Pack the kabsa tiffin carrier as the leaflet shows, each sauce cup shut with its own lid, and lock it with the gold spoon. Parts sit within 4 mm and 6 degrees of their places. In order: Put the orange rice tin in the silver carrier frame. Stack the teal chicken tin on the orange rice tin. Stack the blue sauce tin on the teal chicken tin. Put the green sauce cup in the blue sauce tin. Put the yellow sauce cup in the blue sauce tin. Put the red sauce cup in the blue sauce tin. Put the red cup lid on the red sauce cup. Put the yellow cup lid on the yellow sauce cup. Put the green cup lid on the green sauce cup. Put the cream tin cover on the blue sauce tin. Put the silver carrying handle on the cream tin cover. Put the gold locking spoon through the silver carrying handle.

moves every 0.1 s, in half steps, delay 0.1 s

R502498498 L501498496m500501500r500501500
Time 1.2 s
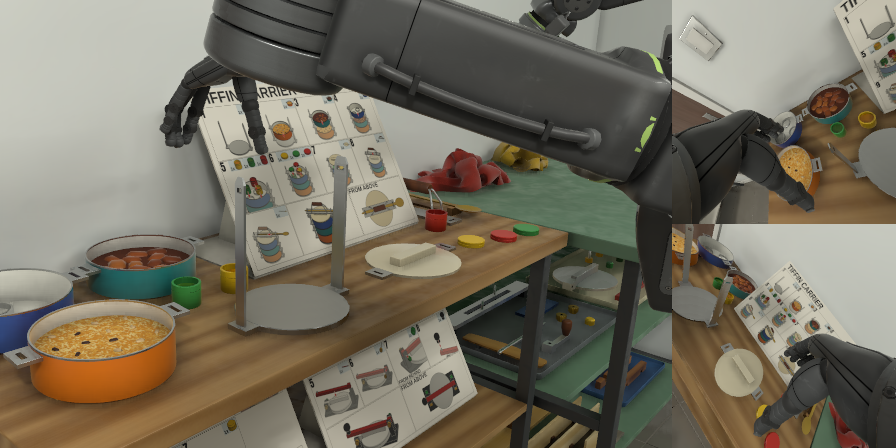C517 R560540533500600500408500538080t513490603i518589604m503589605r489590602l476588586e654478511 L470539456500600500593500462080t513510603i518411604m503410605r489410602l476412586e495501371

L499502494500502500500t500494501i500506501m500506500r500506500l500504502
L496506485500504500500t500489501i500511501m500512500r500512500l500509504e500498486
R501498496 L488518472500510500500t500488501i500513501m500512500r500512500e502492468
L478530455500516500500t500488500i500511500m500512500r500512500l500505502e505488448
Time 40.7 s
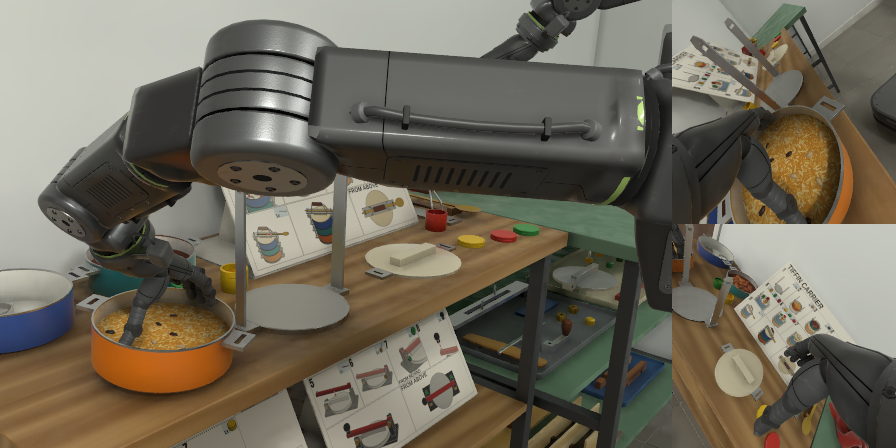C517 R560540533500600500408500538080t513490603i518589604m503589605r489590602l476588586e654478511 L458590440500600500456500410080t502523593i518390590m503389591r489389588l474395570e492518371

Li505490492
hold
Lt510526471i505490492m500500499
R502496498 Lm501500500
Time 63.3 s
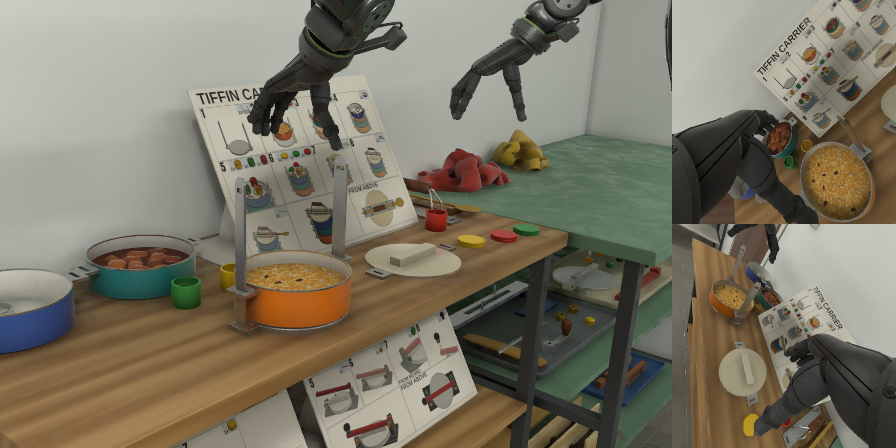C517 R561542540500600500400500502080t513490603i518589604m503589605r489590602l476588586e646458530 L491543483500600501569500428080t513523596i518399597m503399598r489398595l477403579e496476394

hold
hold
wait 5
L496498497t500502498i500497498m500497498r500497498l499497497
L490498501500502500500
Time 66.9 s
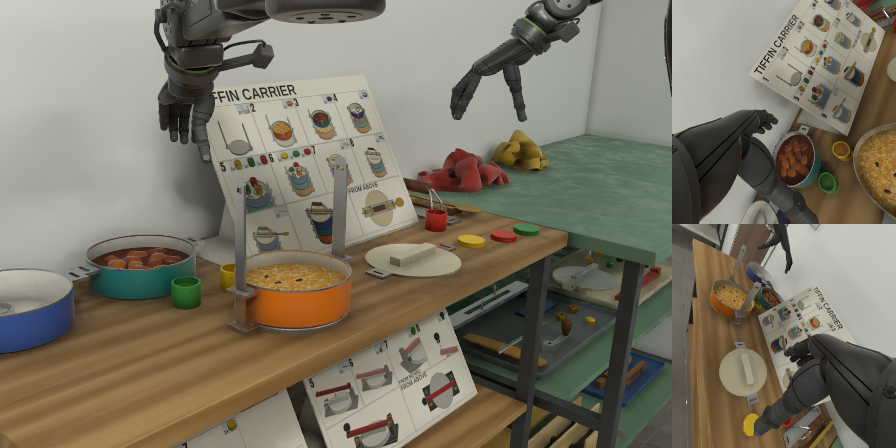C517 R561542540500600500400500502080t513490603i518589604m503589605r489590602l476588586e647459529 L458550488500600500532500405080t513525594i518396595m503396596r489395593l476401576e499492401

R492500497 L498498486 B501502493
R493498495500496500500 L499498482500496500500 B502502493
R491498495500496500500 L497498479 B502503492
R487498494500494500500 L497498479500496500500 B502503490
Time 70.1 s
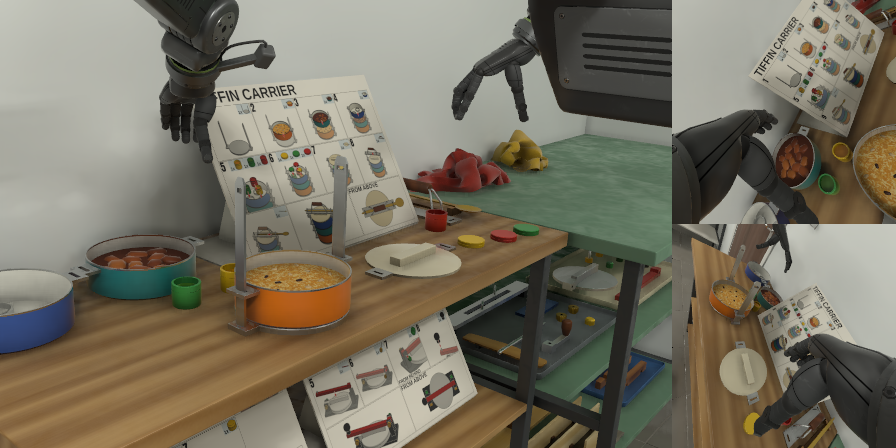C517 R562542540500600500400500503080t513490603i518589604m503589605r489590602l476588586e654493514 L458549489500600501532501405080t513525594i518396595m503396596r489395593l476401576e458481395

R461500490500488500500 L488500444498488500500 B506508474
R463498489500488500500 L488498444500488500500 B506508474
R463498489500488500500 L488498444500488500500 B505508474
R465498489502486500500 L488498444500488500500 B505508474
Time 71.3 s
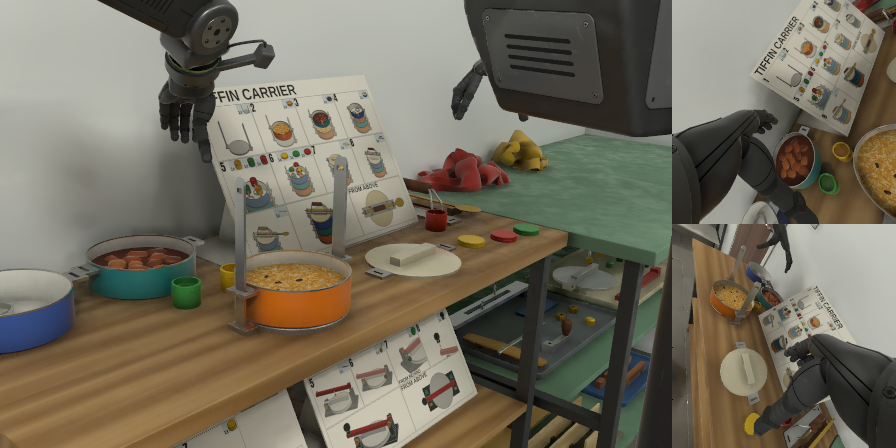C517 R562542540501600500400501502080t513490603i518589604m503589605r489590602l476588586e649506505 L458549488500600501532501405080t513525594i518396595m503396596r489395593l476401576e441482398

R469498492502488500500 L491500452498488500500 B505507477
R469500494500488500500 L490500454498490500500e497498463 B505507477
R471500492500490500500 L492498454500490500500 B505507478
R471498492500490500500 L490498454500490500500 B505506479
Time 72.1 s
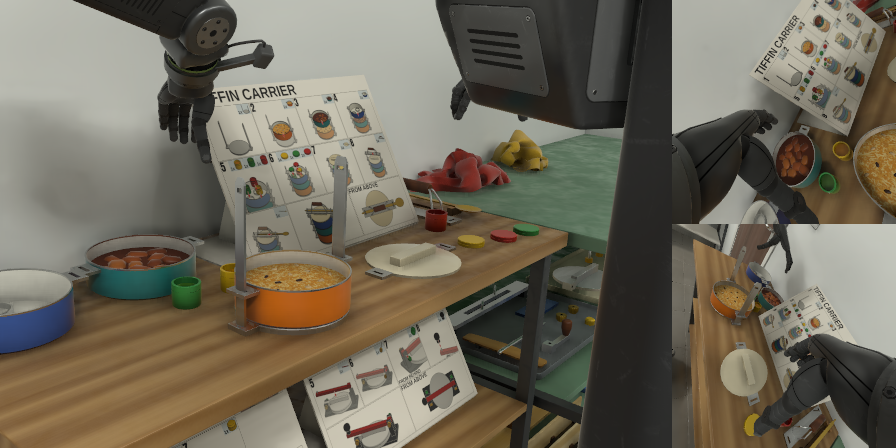C517 R561542540500600500400500502080t513490603i518589604m503589605r489590602l476588586e645510500 L458549488500600500532500405080t513525594i518396595m503396596r489395593l476401576e433482401

R477498495500492500500 L493498463500492500500 B503506483
R477500493500492500500 L493500467500492500500 B503505484
R479500493500492500500 L493500467 B503504485
R481500493500492500500 L494500469498492500500 B503504486
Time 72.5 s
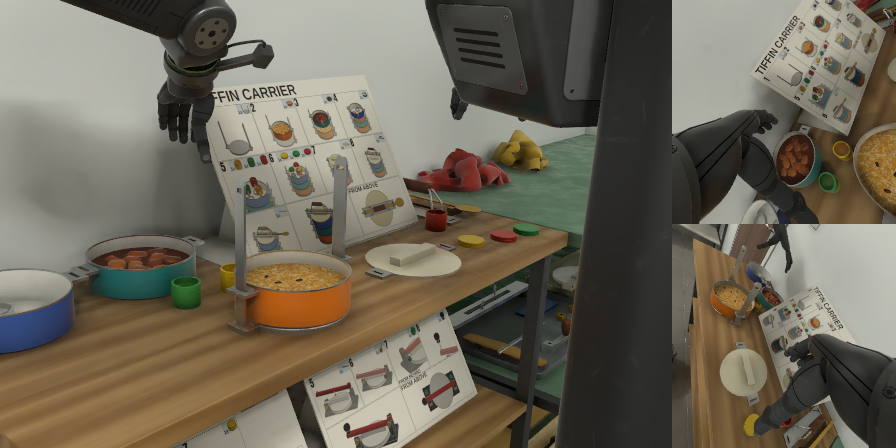C517 R561542540500600500400500502080t513490603i518589604m503589605r489590602l476588586e643511499 L458549488500600501532501405080t513525594i518396595m503396596r489395593l476401576e430483402

R482498496500494500500 L496498471 B503505486
R482498496500494500500 L496498473500494500500 B503504487
R482498496500494500500 L494498473500494500500 B503504488
R486498496 L495500475500494500500 B502503490
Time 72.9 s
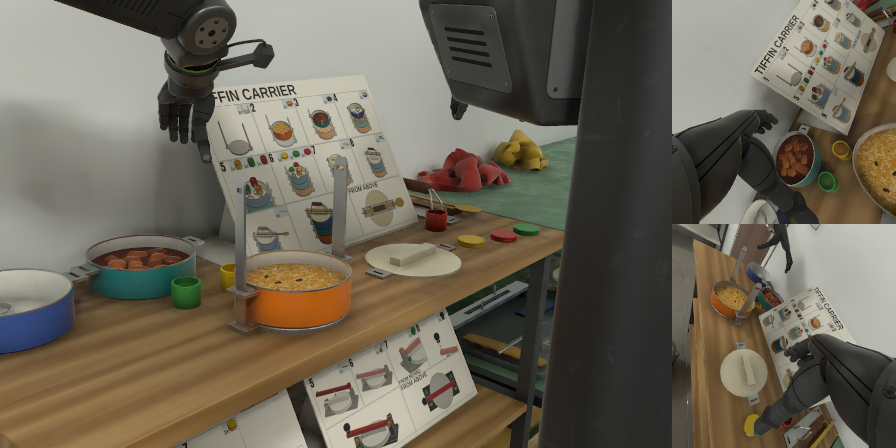C517 R561542540500600500400500502080t513490603i518589604m503589605r489590602l476588586e642511497 L458549488500600500532500405080t513525594i518396595m503396596r489395593l476401576e428484403

R489498494500496502500 L497498477500494500500 B502503490
R491498495500496502500 L499498480500496500500 B502503491
R491500495500496500500 L499498482500496500500 B502503492
R490500497500496500500 L498500486 B501502494
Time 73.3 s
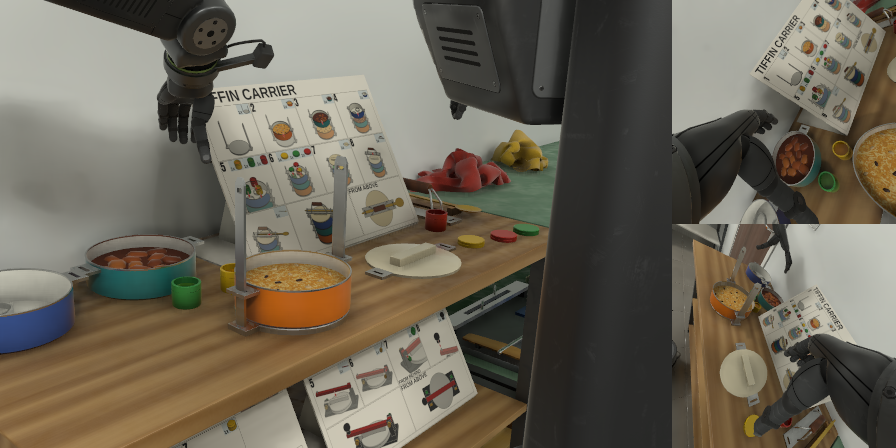C517 R561542540500600500400500502080t513490603i518589604m503589605r489590602l476588586e641512496 L458549488500600500533500405080t513525594i518396595m503396596r489395593l476401576e426484403

R492500497 L498500488500498500500 B501501495
R496498497502498500500 L499498490500498500500 B501501496
R498498498 L501498490 B501501497
hold
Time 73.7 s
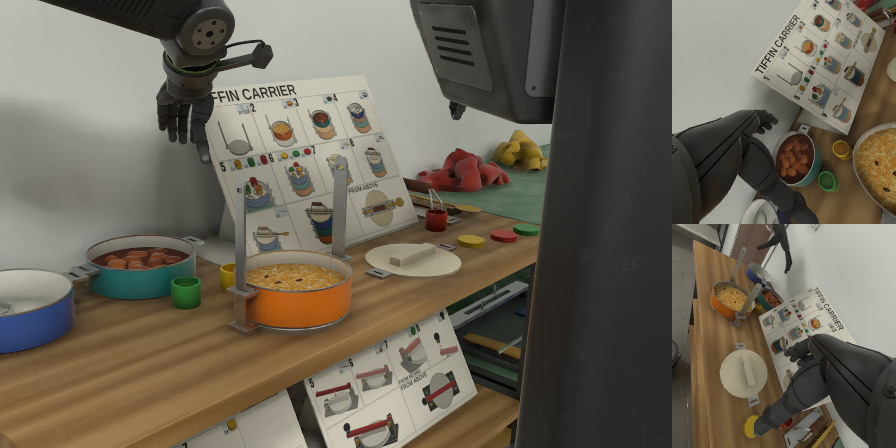C517 R561542540500600500400500502080t513490603i518589604m503589605r489590602l476588586e641512496 L458549487500600500532500405080t513525594i518396595m503396596r489395593l476401576e425484404

R498498498
hold
hold
L500498498
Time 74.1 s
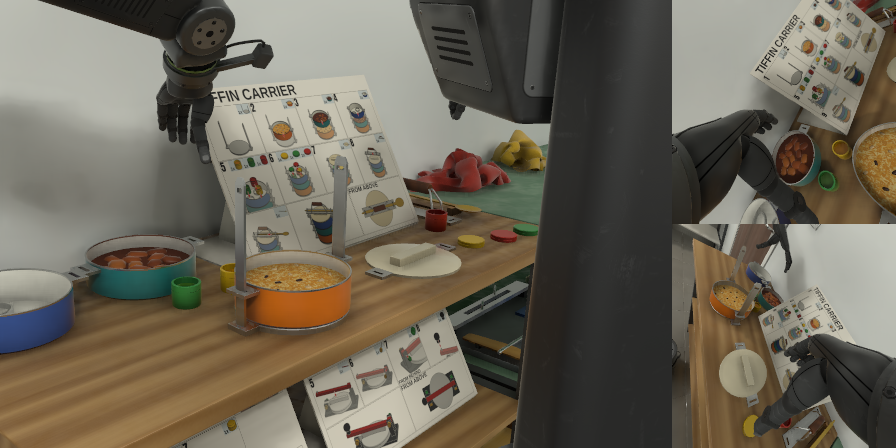C517 R561542540500600500400500502080t513490603i518589604m503589605r489590602l476588586e640512496 L458549487500600500533500405080t513525594i518396595m503396596r489395593l476401576e425484403

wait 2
L502500498
R502500498
Re498492498 Le499490508
Re499486496 Le501480510
R500500498e497480494 Le500472514
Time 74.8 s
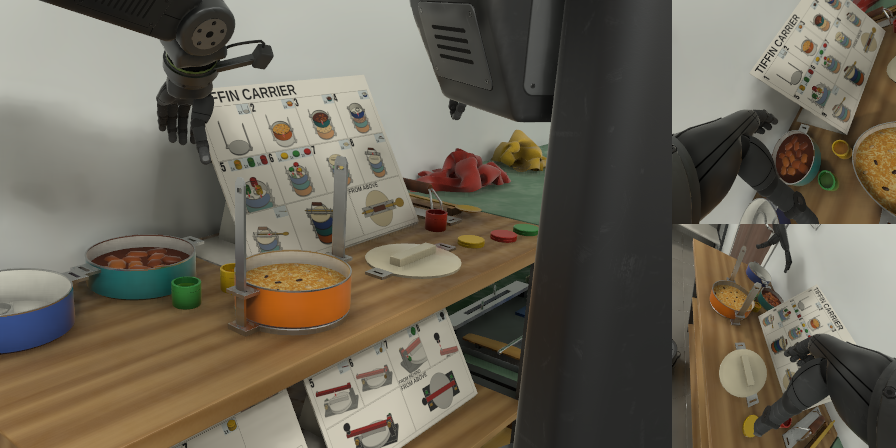C517 R561542540500600500400500502080t513490603i518589604m503589605r489590602l476588586e640512496 L458550487500600500533500405080t513525594i518396595m503396596r489395593l476401576e425484404

Re497478494 Le500468516
Re497474494 Le499466518
Re497470492 L500500498e499464520
Re495468491 Le501462524
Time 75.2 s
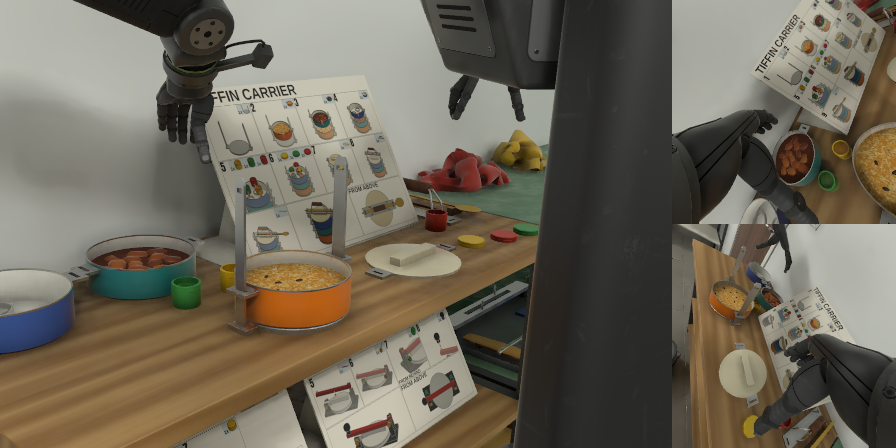C517 R561542540500600500400500502080t513490603i518589604m503589605r489590602l476588586e640508495 L458549487500600500533500405080t513525594i518396595m503396596r489395593l476401576e425479406

Re495466491 Le501460524
Re495466491 Le501462524
Re495468493 Le501466524
Re493472493 Le501468522
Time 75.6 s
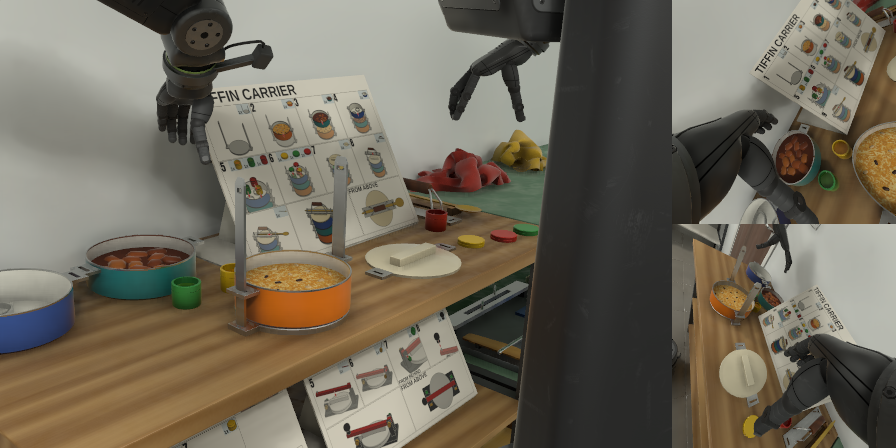C517 R561542540500600500400500502080t513490603i518589604m503589605r489590602l476588586e640503493 L458550487500600500533500405080t513525594i518396595m503396596r489395593l476401576e425472409

R503498496e493476495 L502498498e501474520
Re495480495 Le502478514
L502496498
hold
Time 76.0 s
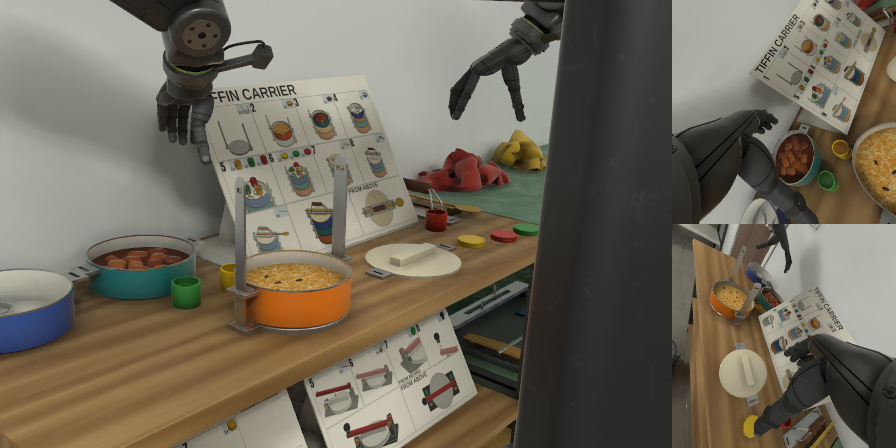C517 R561542540500600500400500502080t513490603i518589604m503589605r489590602l476588586e639498492 L458550487500600500533500405080t513525594i518396595m503396596r489395593l476401576e426468412

hold
hold
L498502500500498500500t500499501i500501500m500501500r500501501
L494506503500494500500i500503502m500502501
L486512510500486500500t500501500i500501501m500501501
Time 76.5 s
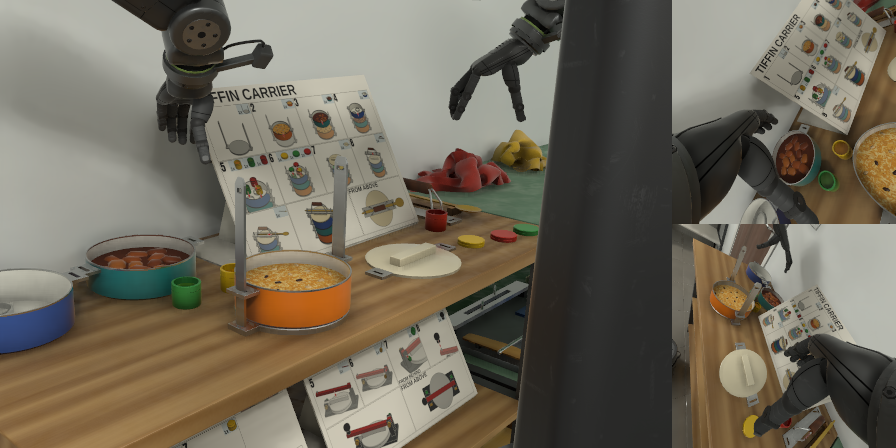C517 R561542540500600500400500502080t513490603i518589604m503589605r489590602l476588586e639497492 L457550487500600500533500406080t513524595i518397595m503396596r489396593l476401576e426467413

L477516519500480500500t500498501i500501501m500501501
L470522526500474500500t500490505i500506502m500504501
L466526529500470500500t500500501i500499499m500500499
L466528529500468502500t500502499m500499500
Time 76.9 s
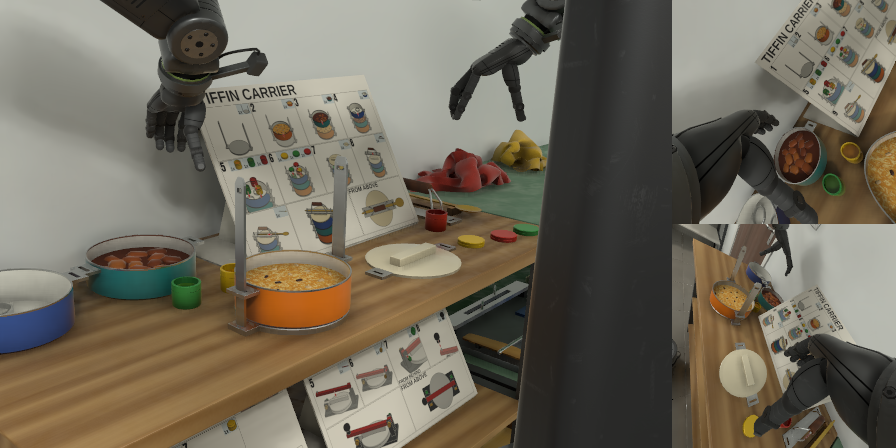C517 R561542540500600500400500502080t513490603i518589604m503589605r489590602l476588586e639497492 L453553491500600500544500410080t513520598i518401597m503399598r489396594l476401576e426468416

L465526531502466502500e511512548
L466526529502466502500m500499500
L466526529502466500500t500501499
L466528529500466500500
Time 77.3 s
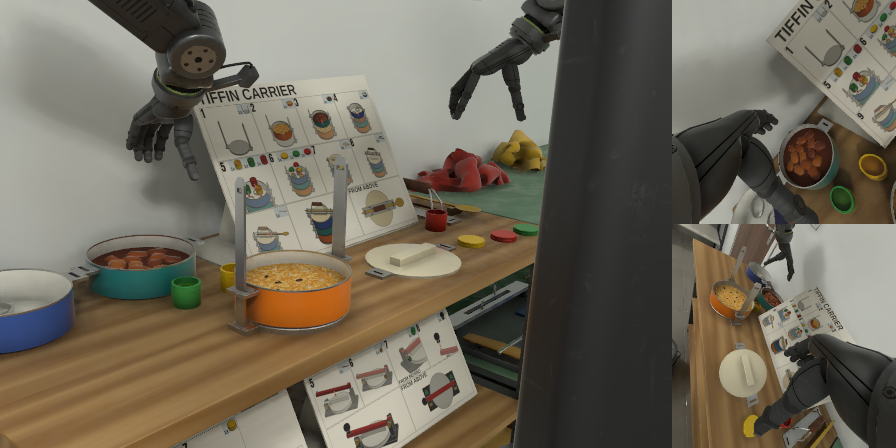C517 R561542540500600500400500502080t513490603i518589604m503589605r489590602l476588586e639497492 L447558496500600500561500421080t513524595i518397595m503397597r489396594l476401576e428470423

L465528531500466500500
L463530531500466502500
L464534527500466502500
L468536526502468502500
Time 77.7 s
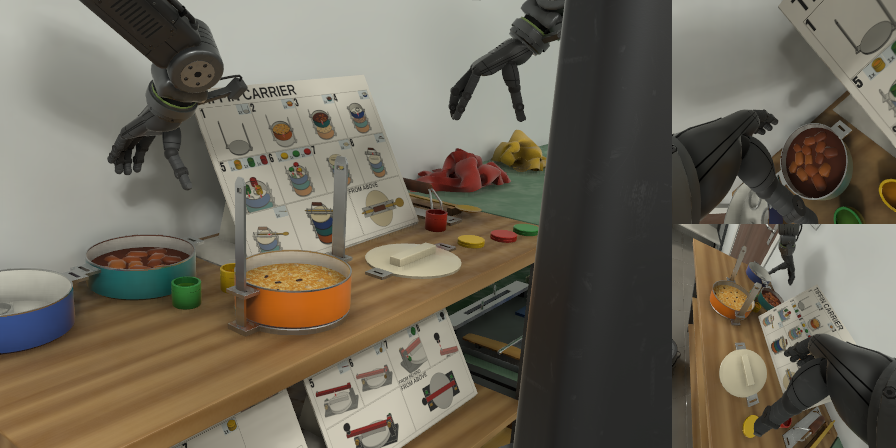C517 R561542540500600500400500502080t513490603i518589604m503589605r489590602l476588586e639497492 L442563501501600500574499432080t512524595i518397595m503397597r489396594l476401576e430474430

L473540522502472502500
L479546517502478502500e524528542
L486552512500482500500
R500498498 L490558511500484500500
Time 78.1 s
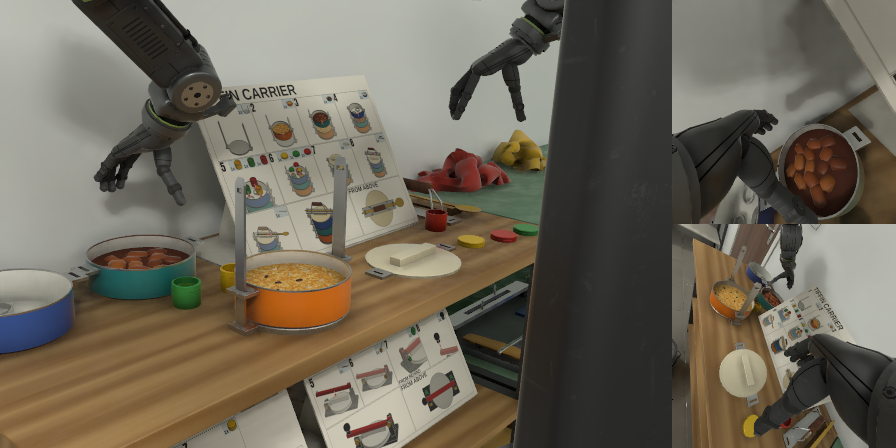C517 R561542540500600500400500502080t513490603i518589604m503589605r489590602l476588586e639497492 L436570506500600500584500446080t512524595i518397595m503397597r489396594l476401576e434479437

L492562511500486500500
L493560509502488502500
L493552507502488502500
L495538505
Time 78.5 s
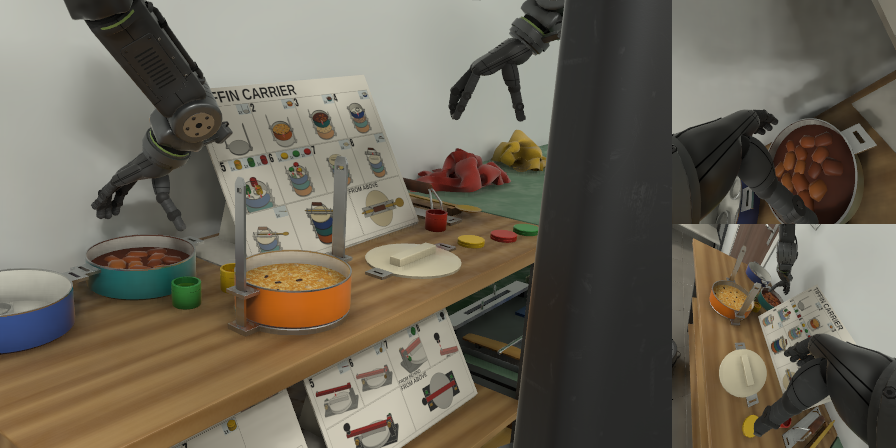C517 R561542540500600500400500502080t513490603i518589604m503589605r489590602l476588586e639497492 L435580508500600500589500453080t512524595i518397595m503397597r489396594l476401576e439485442

L496526501500494500500
hold
hold
hold
